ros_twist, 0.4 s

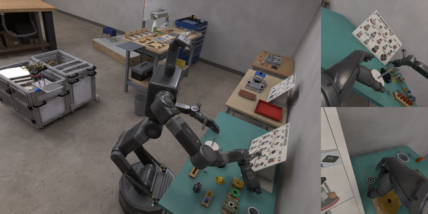R 630 -269 855, 37 18 -91, 44 -90 0, 34, tips 16 13 112, 16 79 112, 7 44 75, -10 40 66, -22 39 60. L 362 111 903, 19 -98 -9, -98 -19 0, 96, tips 15 12 123, 21 -106 124, 4 -106 125, -13 -107 122, -28 -104 102. Base. Camera 105 -1127 1840, -9 82 -56, 97 21 14

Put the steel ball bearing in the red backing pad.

right_twist: {linear: {x: 0.000, y: 0.000, z: 0.000}, angular: {x: 0.00, y: 0.00, z: 0.00}}
right_gripper: {position: 0.024}
right_thumb: {thumb_x: 0.001, thumb_y: 0.006, thumb_z: 0.001}
right_index: {index_x: 0.000, index_y: -0.006, index_z: 0.000}
right_middle: {middle_x: -0.003, middle_y: 0.000, middle_z: 0.000}
right_ring: {ring_x: 0.000, ring_y: 0.003, ring_z: 0.001}
right_little: {little_x: 0.002, little_y: 0.000, little_z: 0.000}
left_twist: {linear: {x: 0.000, y: 0.000, z: 0.000}, angular: {x: 0.00, y: 0.00, z: 0.00}}
left_gripper: {position: 0.096}
left_thumb: {thumb_x: 0.000, thumb_y: 0.000, thumb_z: 0.000}
left_index: {index_x: 0.000, index_y: 0.000, index_z: 0.000}
left_middle: {middle_x: 0.000, middle_y: 0.000, middle_z: 0.000}
left_ring: {ring_x: 0.000, ring_y: 0.000, ring_z: 0.000}
left_little: {little_x: 0.000, little_y: 0.000, little_z: 0.000}
cmd_vel: {linear: {x: 0.000, y: 0.000}, angular: {z: 0.000}}
